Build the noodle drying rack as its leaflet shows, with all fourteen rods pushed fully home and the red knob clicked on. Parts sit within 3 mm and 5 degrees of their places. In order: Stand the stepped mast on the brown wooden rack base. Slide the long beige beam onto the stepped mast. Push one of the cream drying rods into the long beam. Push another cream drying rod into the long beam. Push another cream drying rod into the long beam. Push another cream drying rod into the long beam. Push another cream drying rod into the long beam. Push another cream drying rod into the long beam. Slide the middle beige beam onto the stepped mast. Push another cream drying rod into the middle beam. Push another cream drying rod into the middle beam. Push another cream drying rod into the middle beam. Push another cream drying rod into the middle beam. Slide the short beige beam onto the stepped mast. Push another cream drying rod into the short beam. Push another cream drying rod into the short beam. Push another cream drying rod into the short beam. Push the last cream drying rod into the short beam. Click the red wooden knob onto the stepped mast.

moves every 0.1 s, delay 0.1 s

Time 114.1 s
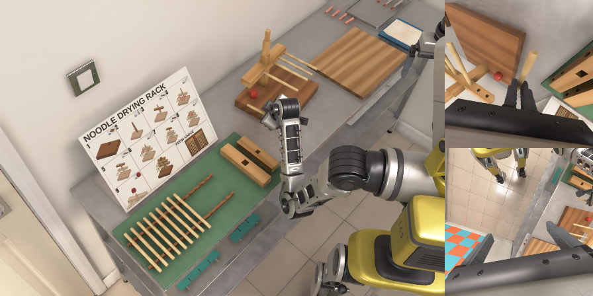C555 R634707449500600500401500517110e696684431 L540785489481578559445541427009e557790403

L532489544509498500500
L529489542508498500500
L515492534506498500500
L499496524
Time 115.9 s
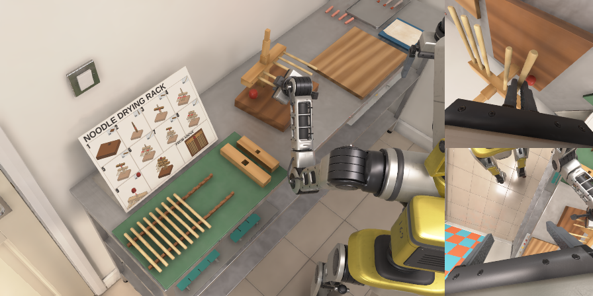C555 R634707449500600500401500517110e696684431 L547781512479571567447550431009e563786418

L495500503
L496500503
L496500503
L495500503
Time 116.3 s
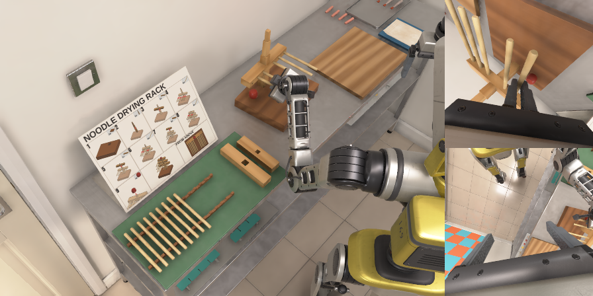C555 R634707449500600500401500517110e696684431 L544781514479571568447550432009e561785419

L495500503
L496500503
L497500502
L496500502
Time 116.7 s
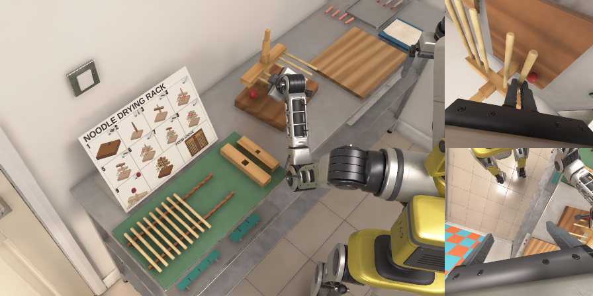C555 R634707449500600500401500517110e696684431 L543781515479571568447550432009e561784420

L497500502500500501500
L499501501501499501500
hold
L499500500500500500500
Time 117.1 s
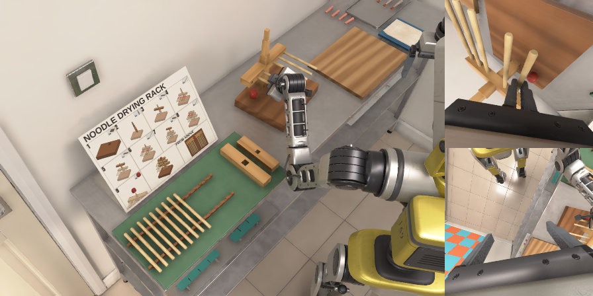C555 R634707449500600500401500517110e696684431 L542781515479571568447550432009e561784420

hold
hold
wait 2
L498501501500499501514
L498501501501499501510
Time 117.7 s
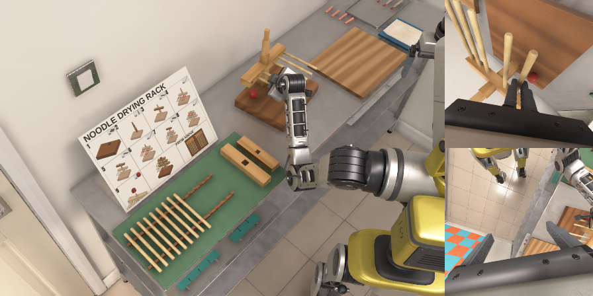C555 R634707449500600500401500517110e696684431 L542781515479571568447550432009e561784420

hold
L500500500500500500500
L499495497
L495488492
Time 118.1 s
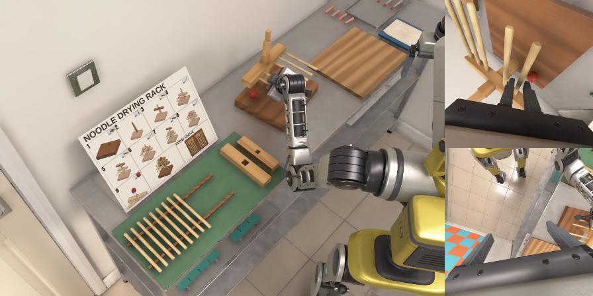C555 R634707449500600500401500517110e696684431 L542781515478570568447550432019e561784420

L487486480499500501500
L479492467497501502500
L475500458496501503500
L474505455495501504500
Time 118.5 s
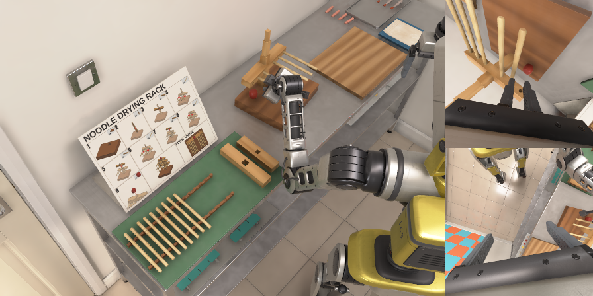C555 R634707449500600500401500517110e696684431 L537776507478571567446548431019e557785417

L473508454494502504503
L472509454495502504500
L472510454495501504495
L472510454495501504500
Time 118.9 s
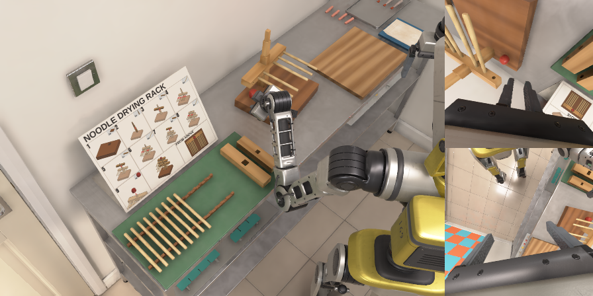C555 R634707449500600500401500517110e696684431 L524780485475574562441539429019e550789399

L472510454494501504500
L472510454494501504500
L472511455495501504500
L471511456495501505500
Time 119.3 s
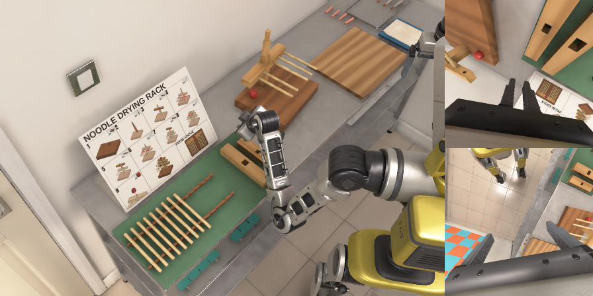C555 R634707449500600500401500517110e696684431 L513783468472577557438531428017e548789387

L472510456495501505500
L473510454495501504500
L473510453495501504500
L472510453495501504500
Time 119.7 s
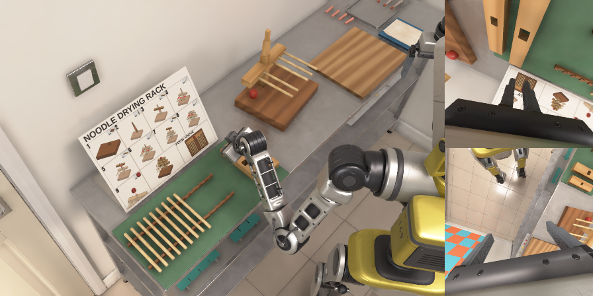C555 R634707449500600500401500517110e696684431 L500788446467579552435521427017e549787367

L472510454495501504500
L472509454495501504500
L472509454494501504500
L472509455494501504500
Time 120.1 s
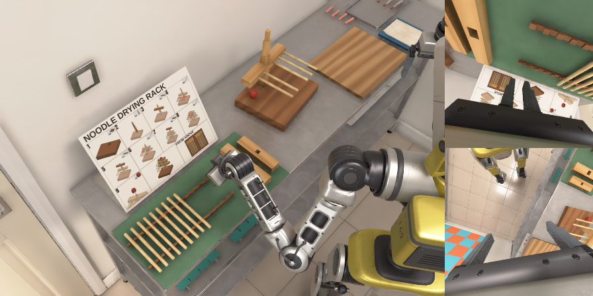C555 R634707449500600500401500517110e696684431 L489792429464580547432513427017e550784357

L473510457495501504500
L474511457496501504500
L480514465496501503500
L488518479
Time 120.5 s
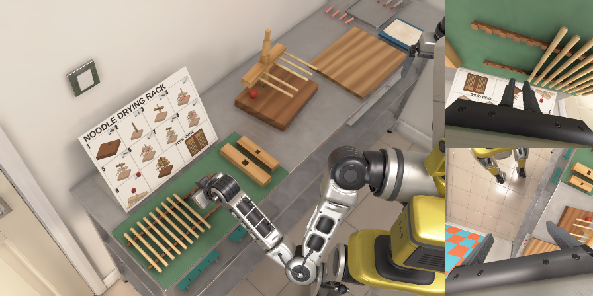C555 R634707449500600500401500517110e696684431 L478796410460581542431503428017e552779347

L494516491499500501500
L498508497
hold
hold
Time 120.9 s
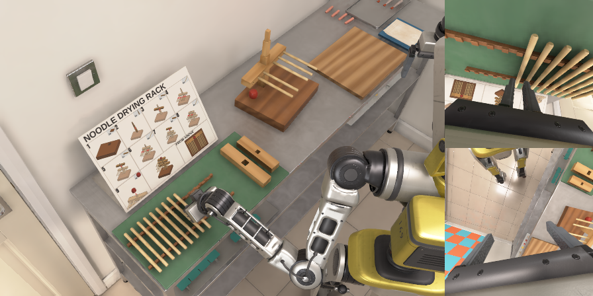C555 R634707449500600500401500517110e696684431 L474802404459582541430501429017e554779345

hold
L499510501499500501500
L498518501
L499520500
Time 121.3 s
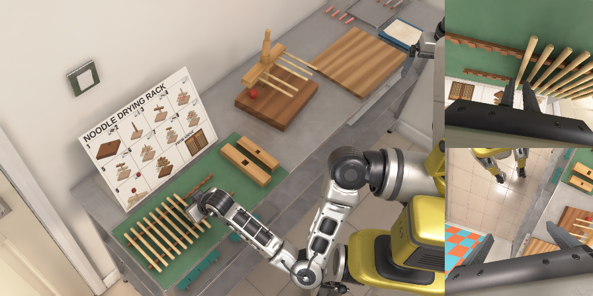C555 R634707449500600500401500517110e696684431 L474804404458582540430499429017e555779345

L500517499
L500511500
hold
hold
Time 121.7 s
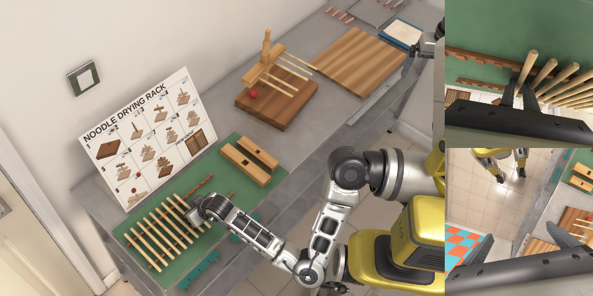C555 R634707449500600500401500517110e696684431 L474810404458582540430499428017e557781346

L500499500500500500483
hold
hold
hold
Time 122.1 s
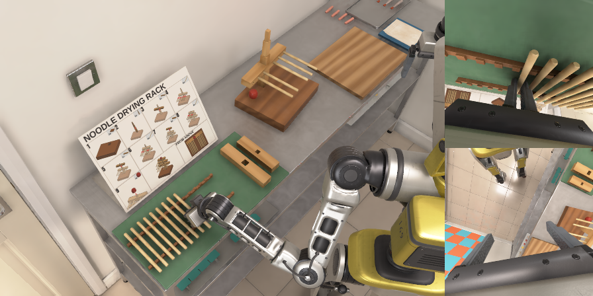C555 R634707449500600500401500517110e696684431 L474810404458582540430499428009e557781346

L501498500
L502489502
L504479507500500499500
L514477520501499496500
L526482533501498493500
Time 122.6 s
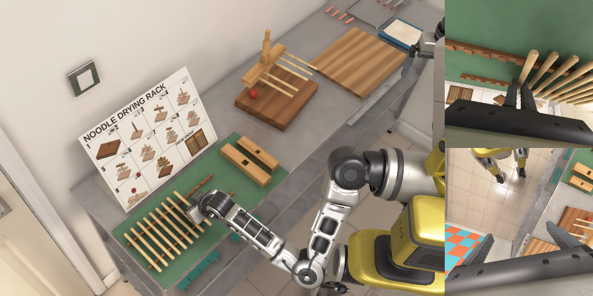C555 R634707449500600500401500517110e696684431 L475804406459582540430500428009e554780347

L533487540501498491500
L536489541502499491500
L536490542503499491500
L536491543503498492500
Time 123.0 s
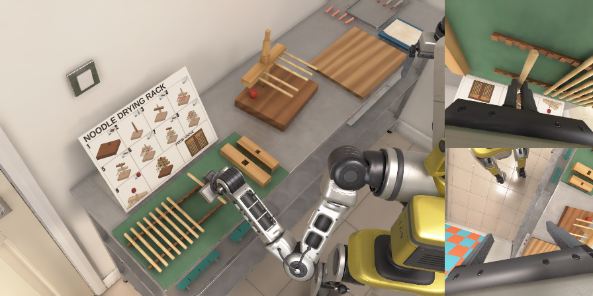C555 R634707449500600500401500517110e696684431 L489798423468586541433510427009e551784355

L535491544503498492500
L535491545503498492500
L534490545504498493500
L534490544504498494500
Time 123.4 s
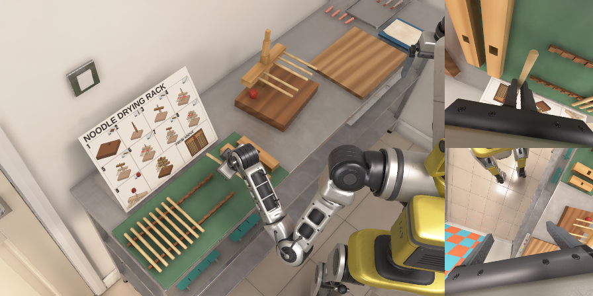C555 R634707449500600500401500517110e696684431 L503795440476587543437520425009e549787365

L534489543505498495500
L534489544506498496500
L534490545506498497500
L535491546507498497500
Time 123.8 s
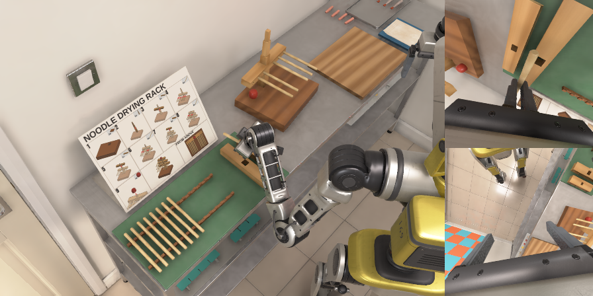C555 R634707449500600500401500517110e696684431 L519790461481585550442531425009e549790384

L535490546508498498500
L534488546508498499500
L532489545509498500500
L531490544509498500500
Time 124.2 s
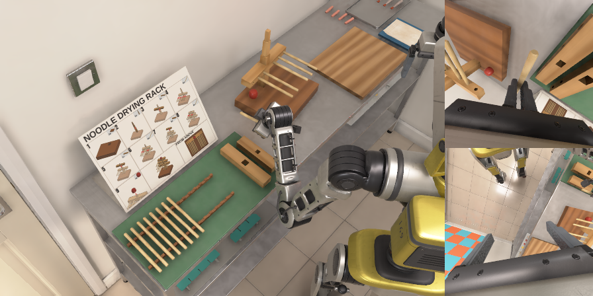C555 R634707449500600500401500517110e696684431 L532786478481580557445539426009e554791395

L532490543509498500500
L529490542508498500500
L515493534506499500500
L499496524504499500500
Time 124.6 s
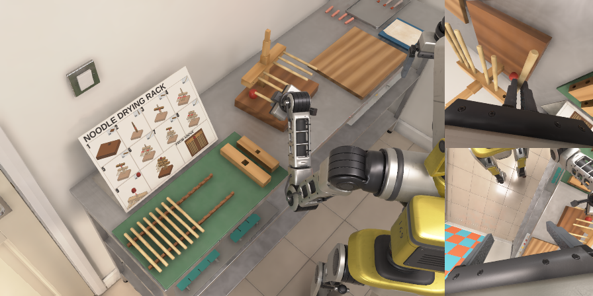C555 R634707449500600500401500517110e696684431 L545782497479573565447547430009e561790407

L493499512
L494500505
hold
L499500500
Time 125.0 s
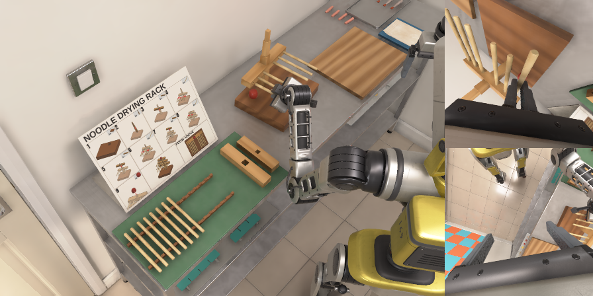C555 R634707449500600500401500517110e696684431 L544781504478570568448550431009e561788411

hold
hold
L499500500
L496500501
L495500502500501499500
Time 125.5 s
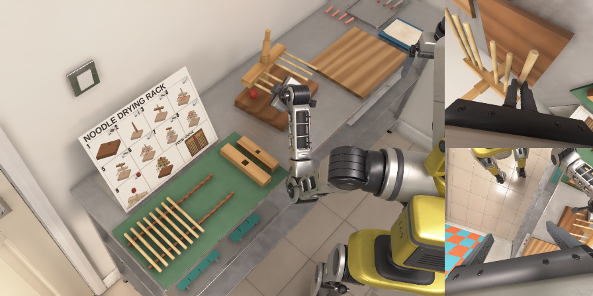C555 R634707449500600500401500517110e696684431 L544781504478571567448550431009e561788411

L495500503
L496500503
L496501503
L496501503
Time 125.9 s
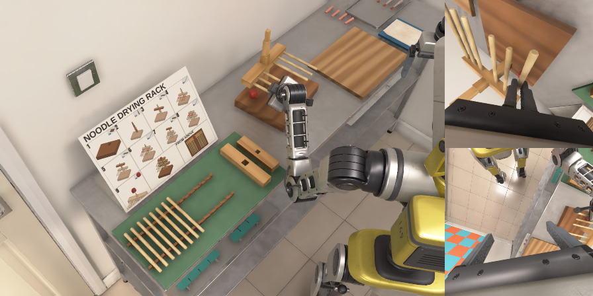C555 R634707449500600500401500517110e696684431 L542781505479571568448550431009e560788412

L496500503
L496500503
L496500503500501500500
L496500503
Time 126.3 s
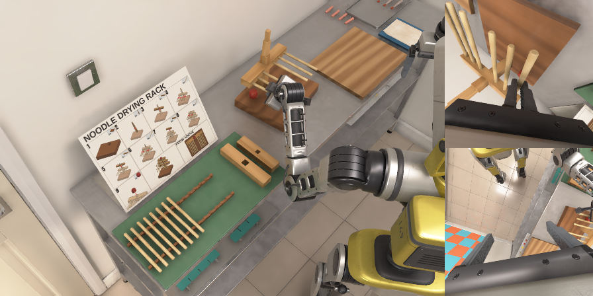C555 R634707449500600500401500517110e696684431 L540781506479571568447550431009e559787413

L496500503
L496500503
L496500503
L495501503
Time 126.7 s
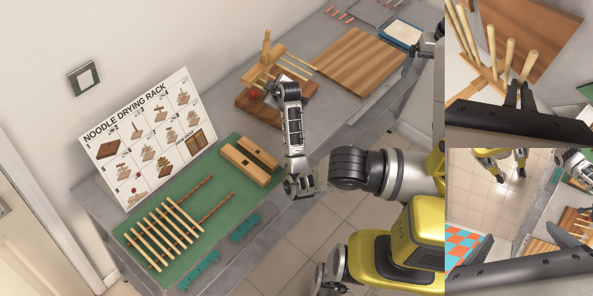C555 R634707449500600500401500517110e696684431 L538781507480571568447550432009e558787414

L495501502
L496500502
L497500502
L498500502
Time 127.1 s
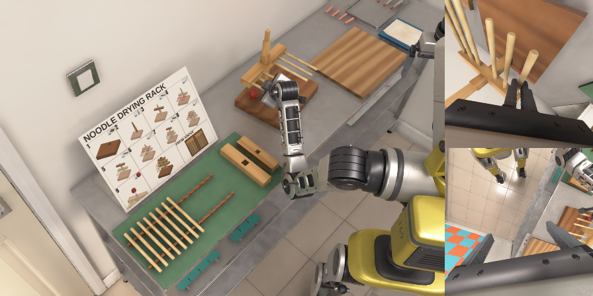C555 R634707449500600500401500517110e696684431 L537781508480571568447550432009e558786414

L500501502500498501500
L502501502500496501500
L503501502500495501500
L504500502501495500500
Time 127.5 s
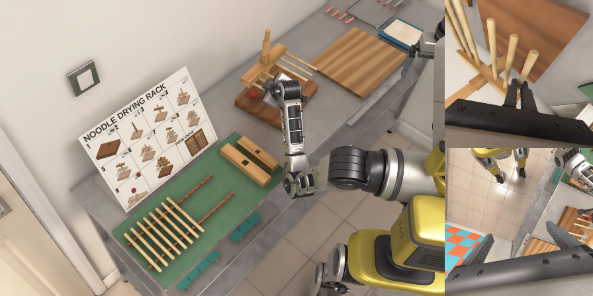C555 R634707449500600500401500517110e696684431 L537781509477570567449550430009e558786415

L503500501
L501500500500499500500
L499500499500502500500
L498500498500505500500
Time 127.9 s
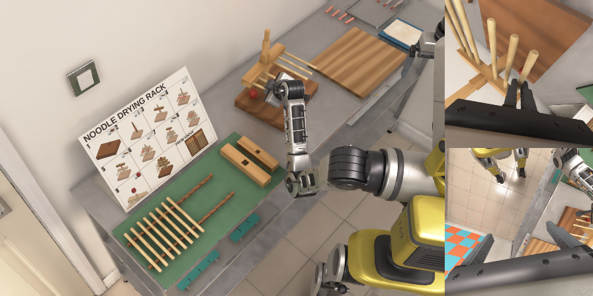C555 R634707449500600500401500517110e696684431 L538781509475570567451550429009e560787415

hold
L499500500500502500500
hold
hold
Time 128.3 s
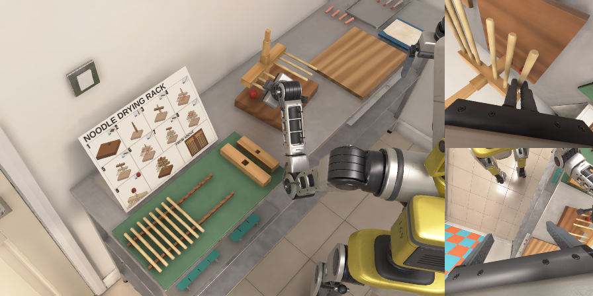C555 R634707449500600500401500517110e696684431 L538781508478570568448550431009e559787415

L500500500500500500514
L500500500500500500510
hold
hold
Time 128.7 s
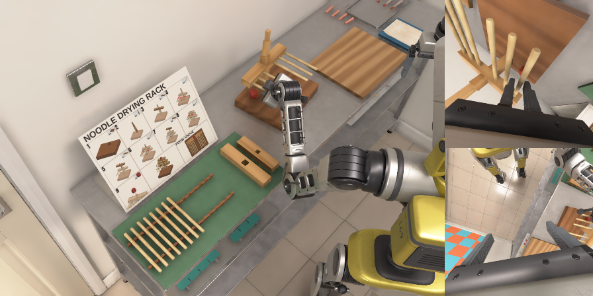C555 R634707449500600500401500517110e696684431 L538781508478570568448550431019e559787415

L499499499
L495491494
L490483486499500502500
L483486472496501505500
L477495460493502507500
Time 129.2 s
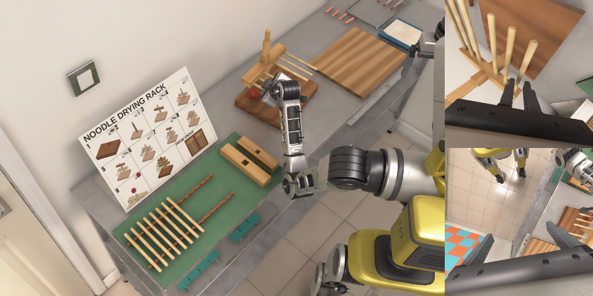C555 R634707449500600500401500517110e696684431 L536777506477570568447549431019e557786415

L478506451491503509500
L483513446490503510530
L487518444490502511500
L489521445490502511500e492505445
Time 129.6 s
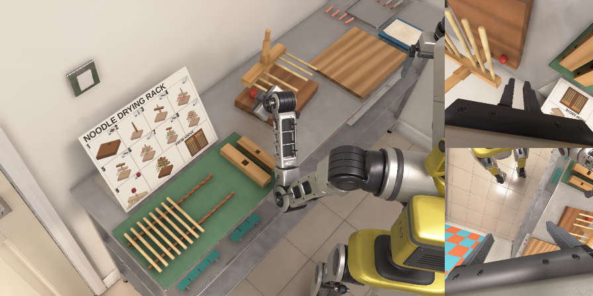C555 R634707449500600500401500517110e696684431 L527778486470574560439534428030e550788402

L489522446490503510500e494501442
L488521447490503510500
L488521448491502510500
L489521451491502510500
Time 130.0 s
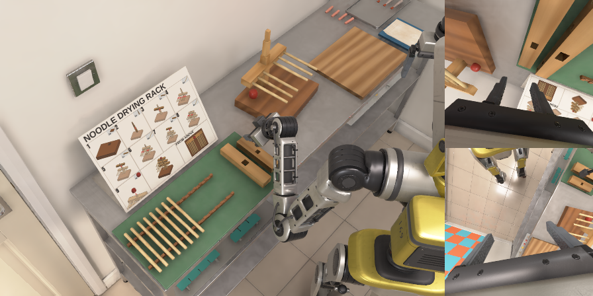C555 R634707449500600500401500517110e696684431 L522787463461576551432514428049e548789378

L492523465494502507500
L496523480497501503500
L499515492498500501500
L500506498
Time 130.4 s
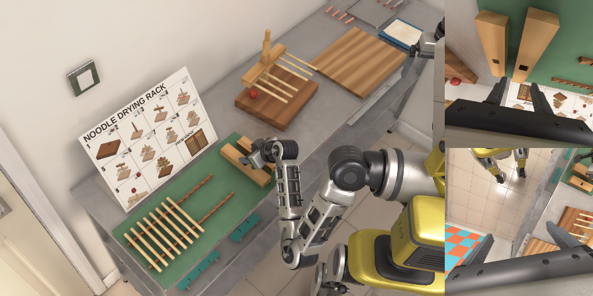C555 R634707449500600500401500517110e696684431 L519796448454576546430501429049e552785358

L500501500
hold
L500501500
L500508500
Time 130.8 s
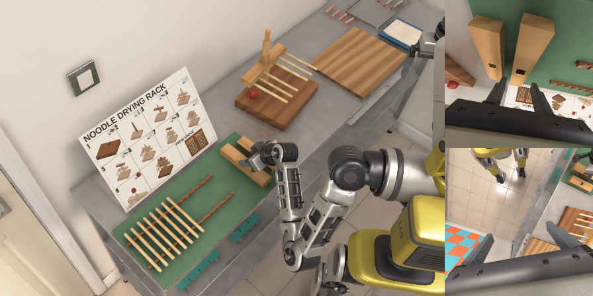C555 R634707449500600500401500517110e696684431 L519798447454577545430500429049e553785357

L500516500
L500521500
L499522500e506498492
L500519499e504498493
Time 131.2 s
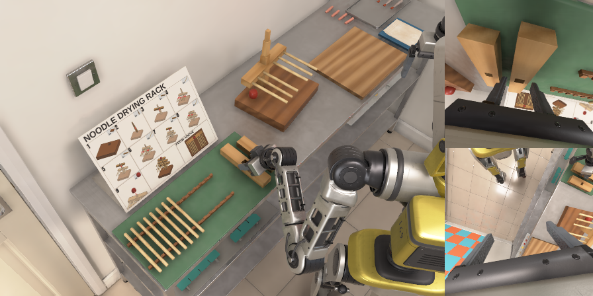C555 R634707449500600500401500517110e696684431 L519805447454577545430500429049e555785355

L501515499
L501509500
hold
hold
